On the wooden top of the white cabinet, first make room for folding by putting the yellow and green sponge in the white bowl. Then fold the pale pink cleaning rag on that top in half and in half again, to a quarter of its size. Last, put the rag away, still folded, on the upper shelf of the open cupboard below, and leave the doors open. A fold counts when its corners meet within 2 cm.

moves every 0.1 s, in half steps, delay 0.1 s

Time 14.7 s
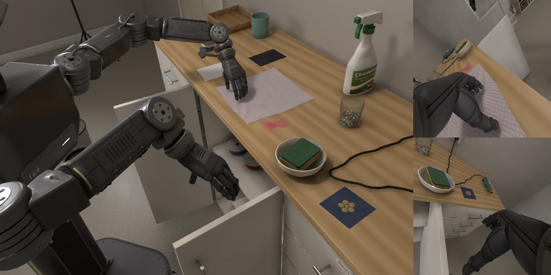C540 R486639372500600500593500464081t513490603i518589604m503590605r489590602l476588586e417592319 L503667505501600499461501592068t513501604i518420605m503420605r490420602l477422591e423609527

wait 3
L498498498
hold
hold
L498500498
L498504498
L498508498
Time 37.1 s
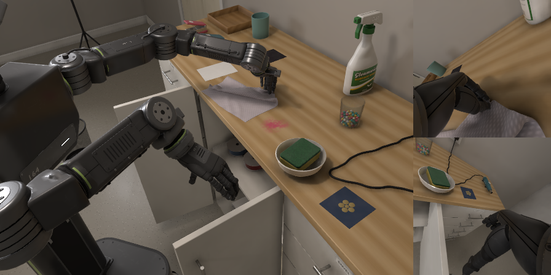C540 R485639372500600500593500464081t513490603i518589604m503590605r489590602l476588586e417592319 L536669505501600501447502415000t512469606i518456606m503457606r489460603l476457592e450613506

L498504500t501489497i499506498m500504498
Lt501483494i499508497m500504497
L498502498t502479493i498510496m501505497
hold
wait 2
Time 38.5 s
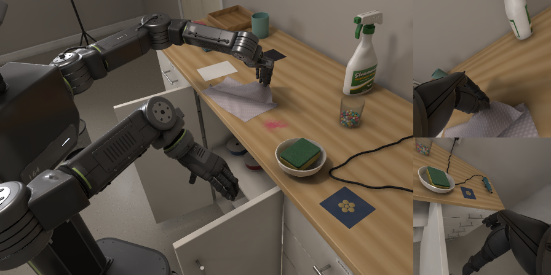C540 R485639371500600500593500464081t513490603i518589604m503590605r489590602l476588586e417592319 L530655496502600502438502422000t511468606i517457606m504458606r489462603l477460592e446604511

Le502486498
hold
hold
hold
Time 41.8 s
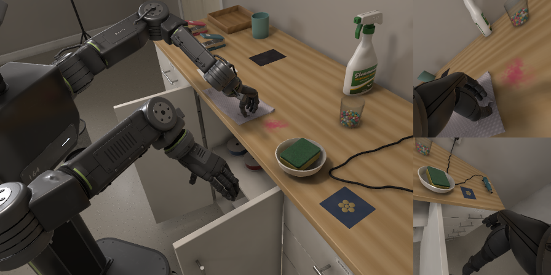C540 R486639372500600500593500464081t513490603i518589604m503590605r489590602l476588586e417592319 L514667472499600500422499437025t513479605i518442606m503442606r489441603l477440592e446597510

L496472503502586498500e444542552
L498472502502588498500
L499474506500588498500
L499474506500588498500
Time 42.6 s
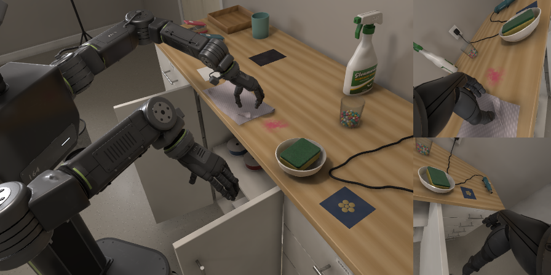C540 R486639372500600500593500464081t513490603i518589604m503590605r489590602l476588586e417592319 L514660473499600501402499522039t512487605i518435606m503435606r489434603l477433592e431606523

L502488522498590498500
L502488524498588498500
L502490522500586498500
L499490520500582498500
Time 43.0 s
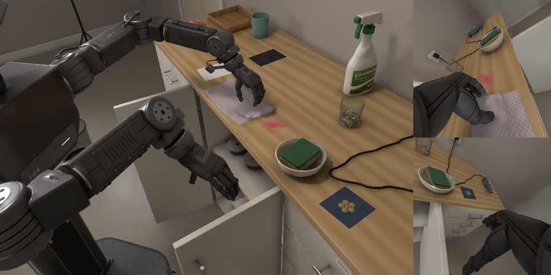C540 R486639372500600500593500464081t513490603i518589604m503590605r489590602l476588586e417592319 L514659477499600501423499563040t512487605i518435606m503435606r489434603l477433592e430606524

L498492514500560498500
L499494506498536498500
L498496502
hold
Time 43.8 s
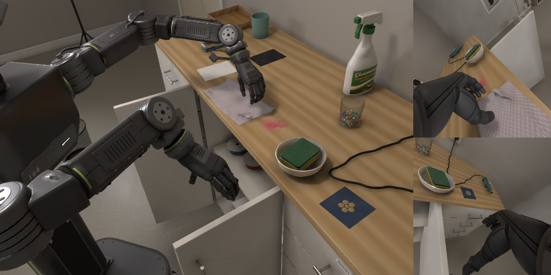C540 R486639372500600500593500464081t513490603i518589604m503590605r489590602l476588586e417592319 L514658480500600500451500587040t512487605i518435606m503435606r489434603l477433592e434606521

L494500487500440500500t500494500
L493502485500432498500t500496499i500502499m500501499r500505500l500505500
L493500483500428498500t501492498i500504499m500502499
L495500483500428498500t500499500i500502500
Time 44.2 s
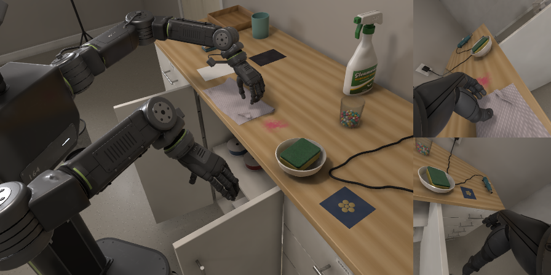C540 R486639372500600500593500464081t513490603i518589604m503590605r489590602l476588586e417592319 L514658478499600501428499569028t513480604i518440605m503440605r489440603l477437592e430607524

L497500482500428498500t500496500i500504500m500503500
L497500484499428496500t500493498i500505499m500503499
L495500485499428496500t500502500i500499500m500500501
Re500502502 L495498485499426496500e515488491
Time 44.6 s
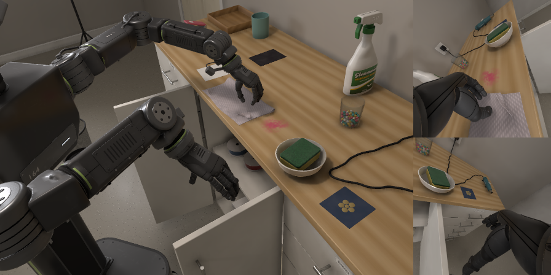C540 R486639372500600500593500464081t513490603i518589604m503590605r489590602l476588586e417592319 L514659476500600501408499538017t513474603i518445604m503443604r489441603l477439592e429607524

L495500485500426498500
L497500484500426498500t500503501
L498500486500426498500
L496502487500428498500
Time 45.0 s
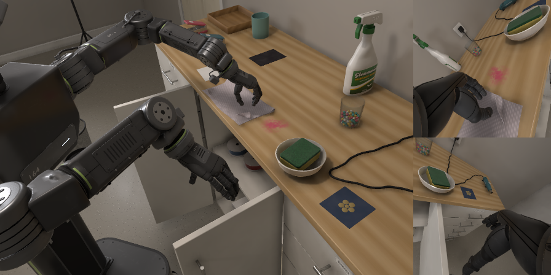C540 R486639372500600500593500464081t513490603i518589604m503590605r489590602l476588586e417592319 L513659474500600501400500501025t513480604i518442605m503442606r489441603l477439592e433605522

L496504487500430498500
L496508489500434498500
L496518489500442500500
L496530490500454500500
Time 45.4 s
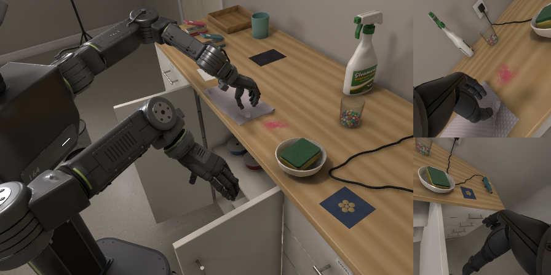C540 R486639372500600500593500464081t513490603i518589604m503590605r489590602l476588586e417592319 L513660472500600500406500466026t513480604i518442605m503442606r489441603l477439592e439603517

L497536492500466500500
L495536495500474500500
L495526497
L496514499502490500500
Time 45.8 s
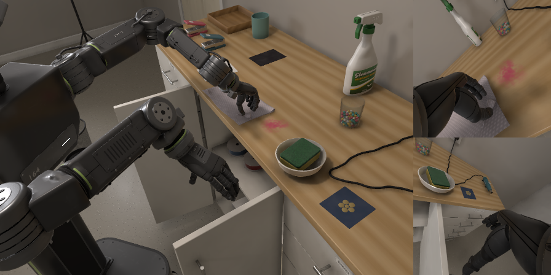C540 R486639372500600500593500464081t513490603i518589604m503590605r489590602l476588586e417592319 L513666471500600500414500449026t513480604i518442605m503442606r489441603l477439592e443603514

hold
L498500498
hold
hold
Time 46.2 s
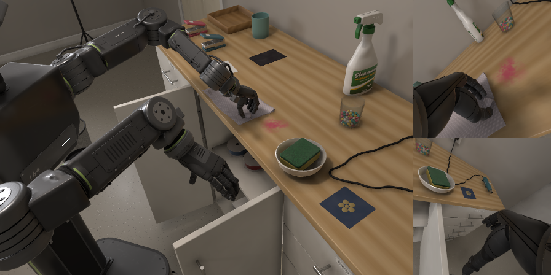C540 R486639372500600500593500464081t513490603i518589604m503590605r489590602l476588586e417592319 L513667471500600501416501446026t513480604i518442605m503442606r489441603l477439592e443603513

Lt500497500i500502500m500504499r500504500l500502500
Lt500495500i500504500m500506499r500506500l500504500
Lt500495500i500504500m500506500r500506500l500505500
Lt500495500i500504500m500505500r500506500l500505500
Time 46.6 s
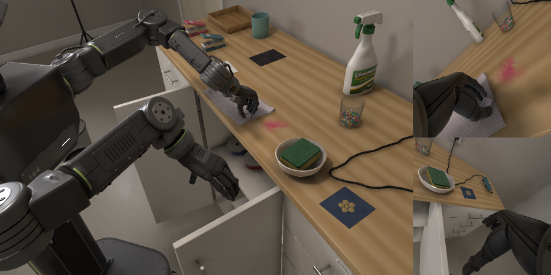C540 R486639372500600500593500464081t513490603i518589604m503590605r489590602l476588586e417592319 L513667471500600501416501446019t513477605i518444605m503446605r489445603l477441592e443603513

Lt500496500i500504500m500505500r500506500l500506500
Lt500496500i500504500m500505500r500506499l500506500
Lt500496500i500505500m500505500r500506499l500506500
Lt500495500i500505500m500505500r500506500l500506500
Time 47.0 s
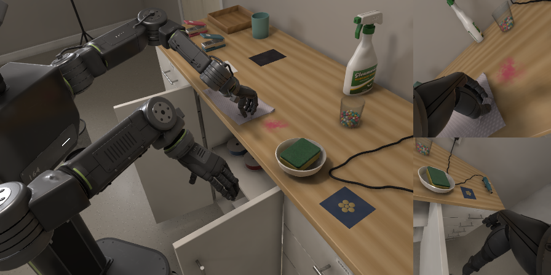C540 R486639372500600500593500464081t513490603i518589604m503590605r489590602l476588586e417592319 L513667471500600501416501446009t513472605i518449605m503452605r489452602l477449592e443603513

Lt500495500i500505500m500505500l500506500
Lt500495500i500505500m500504500l500505499
L498496498500502500500t500495500i500505500
L500484498498506500500t500495500i500505500m500505500r501505500l500505500
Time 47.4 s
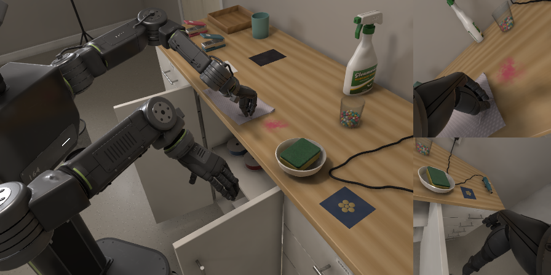C540 R486639372500600500593500464081t513490603i518589604m503590605r489590602l476588586e417592319 L513667471500600501416501446000t513467605i518455606m503457606r489457603l477456591e443603513

L500468498498512500500t500493500i500506499
L500456498498518500500t500492499m500503499e484486513
L495452497498522500500t500489497i499506498m500503498
L491454493500524500500t501483494i499509496m501506497
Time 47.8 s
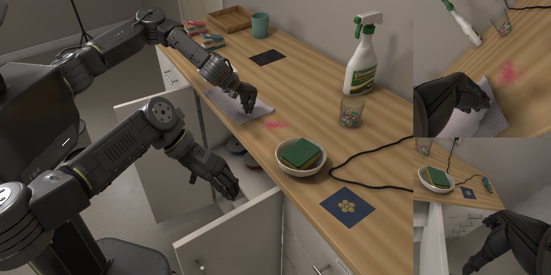C540 R486639372500600500593500464081t513490603i518589604m503590605r489590602l476588586e417592319 L513662471500600500412500453000t512466606i518457606m503459606r490462603l476460592e441602515

L488460492500524500500t502480493i498511496m501507497
L488472492500518500500
hold
L495492497
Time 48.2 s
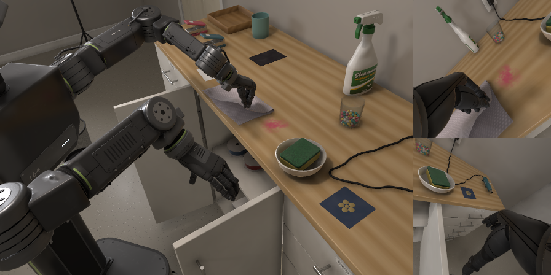C540 R486639372500600500593500464081t513490603i518589604m503590605r489590602l476588586e417592319 L512657470500600500407500462000t511464605i517457606m503460606r490462603l476460592e439602517

hold
hold
hold
hold
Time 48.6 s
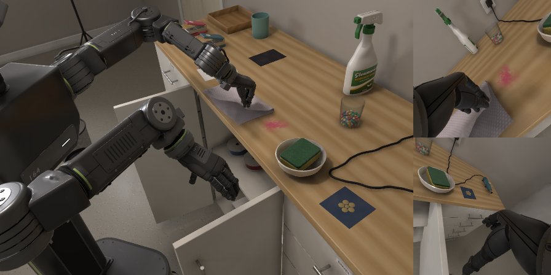C540 R486639372500600500593500464081t513490603i518589604m503590605r489590602l476588586e417592319 L512657470500600500407500463000t511464605i517457606m503460606r490462603l476460592e439602517

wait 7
L491502493500504498500
L484506491
L481514487
L481520487500500500500
L485528486500498500500
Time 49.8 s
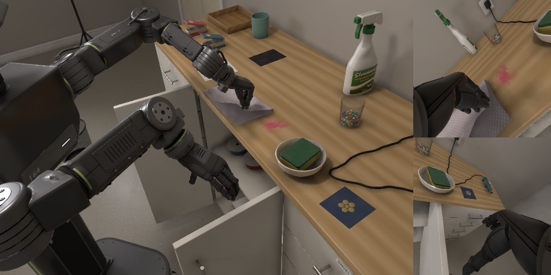C540 R486639372500600500593500464081t513490603i518589604m503590605r489590602l476588586e417592319 L510659468501600500407500464000t511464605i517458606m503460606r490462603l476460592e438602518

L488532488500496500500
L490534490500494500500
L490532492
L491530493500496500500
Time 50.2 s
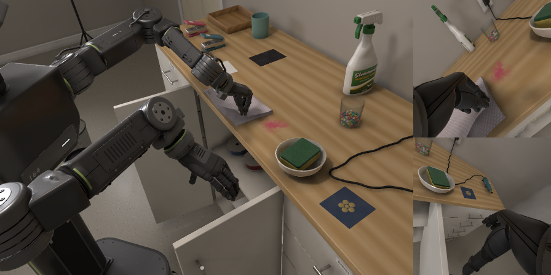C540 R486639372500600500593500464081t513490603i518589604m503590605r489590602l476588586e417592319 L509664467500600500407500462000t511464605i517458606m503460606r490462603l476460592e439603517

L493524495500496500500
L493516495
L495508497
hold
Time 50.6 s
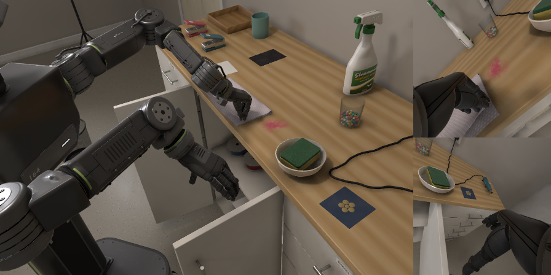C540 R486639372500600500593500464081t513490603i518589604m503590605r489590602l476588586e417592319 L508667466500600500408500460000t511464605i517457606m503460606r490462603l476460592e441603516

hold
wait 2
Lt502490496i501504498m500500498r499495500l499496500
Lt502505499i501493500m500489500r499488501l499489501
Lt501515499i501485501m500486500r499482500l499479501
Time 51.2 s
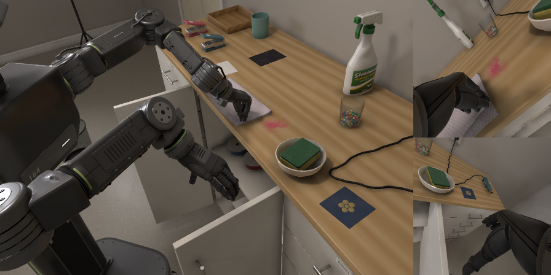C540 R486639372500600500593500464081t513490603i518589604m503590605r489590602l476588586e417592319 L508668466500600500408500460000t511464605i518456606m503458606r490460602l476458592e441604516

Lt501517499i500484499m500484499r500487500l501484500
Lr501492499l501491499
Lt500506500i500496499m500495499r501494499l501497499
Lr500496500
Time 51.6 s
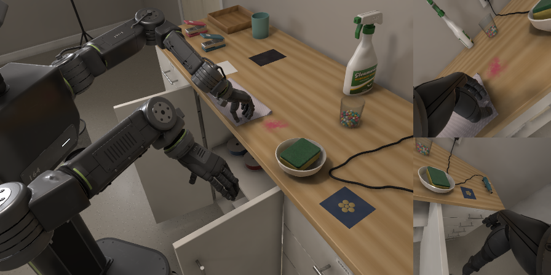C540 R486639372500600500593500464081t513490603i518589604m503590605r489590602l476588586e417592319 L508668466500600500408500460026t512479604i518441605m503441605r490444602l476440592e441604516

hold
L496494499
L493492497
L493490497
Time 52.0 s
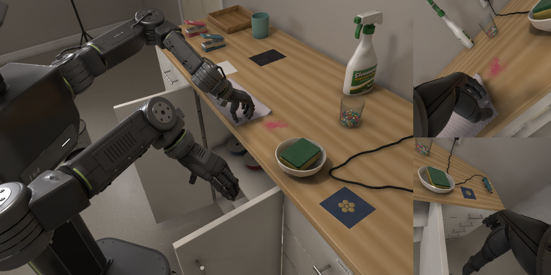C540 R486639372500600500593500464081t513490603i518589604m503590605r489590602l476588586e417592319 L508667466500600500408500460027t512481605i518441605m503441605r489441602l476439592e441603516

hold
hold
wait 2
L491492495502504500500
L482488491502506500500
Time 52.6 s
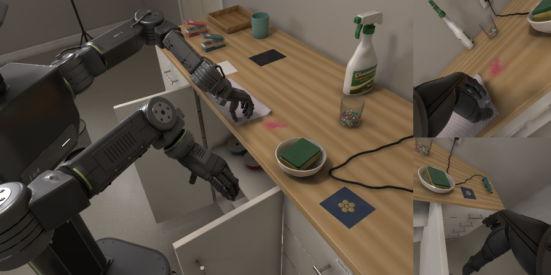C540 R486639372500600500593500464081t513490603i518589604m503590605r489590602l476588586e417592319 L507667466500600500408500460027t512481605i518441605m503441605r489441602l476439592e441603516

L473488486
L469494485
L469502485
L473510486
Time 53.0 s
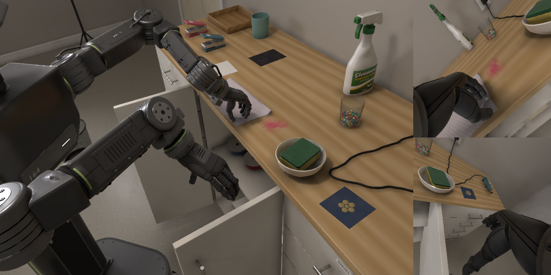C540 R486639372500600500593500464081t513490603i518589604m503590605r489590602l476588586e417592319 L504665464500600500407501463027t512481605i518441605m503441605r489441602l476439592e440604517

L478516490
L484520493
hold
L493508497
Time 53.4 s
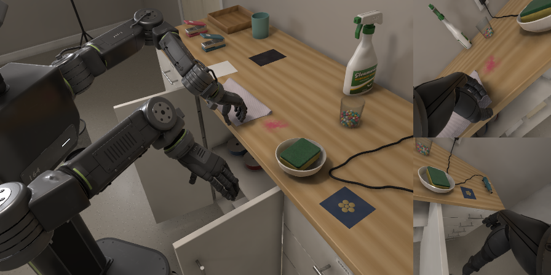C540 R486639372500600500593500464081t513490603i518589604m503590605r489590602l476588586e417592319 L501668463500600500407500463027t512481605i518441605m503441605r489441602l476439592e440604517

L496502499
hold
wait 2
L498500498
L498502498
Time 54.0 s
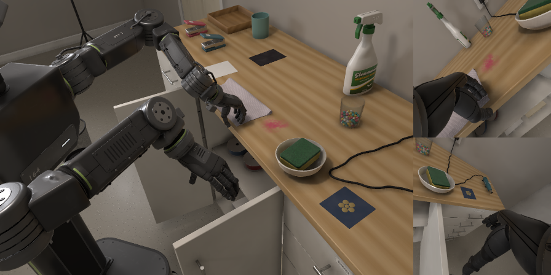C540 R486639372500600500593500464081t513490603i518589604m503590605r489590602l476588586e417592319 L501669463500600500407500463027t512481605i518441605m503441605r489441602l476439592e440604517

L498504498
L498504498
L498504500
L498504500
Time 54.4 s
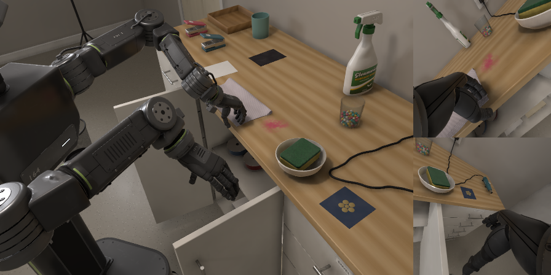C540 R486639372500600500593500464081t513490603i518589604m503590605r489590602l476588586e417592319 L501670463500600500407500463027t512481605i518441605m503441605r489441602l476439592e440605516

hold
L498504498m500500501
hold
Li500500501
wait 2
L496484501500506502500m501499501
L496464501498512502500t500502500i500497500m501496501r500497500l501497500
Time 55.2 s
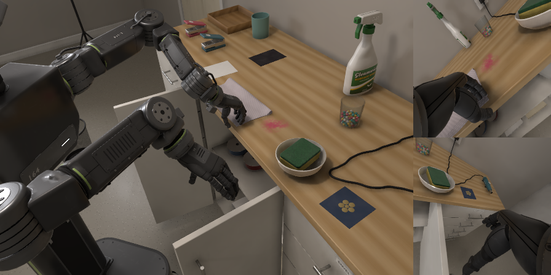C540 R485639372500600500593500464081t513490603i518589604m503590605r489590602l476588586e417592319 L501670463501600501407501463026t512481605i518442606m503442605r489441602l476439592e440605516

L497446509498522502500t500507500i500490500m501490500r500492500l501492500
L499438516498532502500t500511500i500488500m500488500r500488500l501490500
L497446531500548500500m499491499
L499462543500560500500l500495499
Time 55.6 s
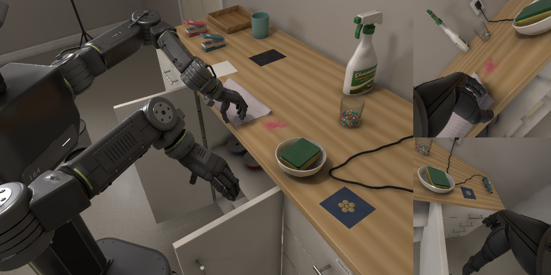C540 R486639372500600500593500464081t513490603i518589604m503590605r489590602l476588586e417592319 L501663464499600500404499473044t512488605i518432606m504431606r489432603l477431592e434605521

L501474555500570500500m500499500
L502484560500574500500
L501488565500578500500
L501488565498578498500
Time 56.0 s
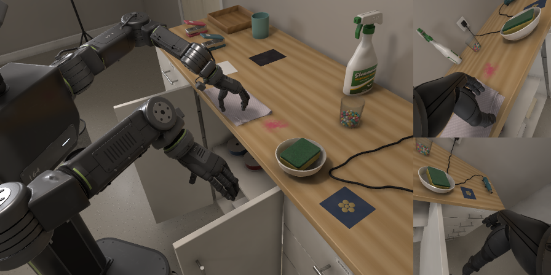C540 R486639372500600500593500464081t513490603i518589604m503590605r489590602l476588586e417592319 L501659471498600500400498504050t512492605i518429606m504429606r489429602l477427591e426609526

L501488565498578498500
L501488567497578496500
L503488566500578498500
L503488566500578498500
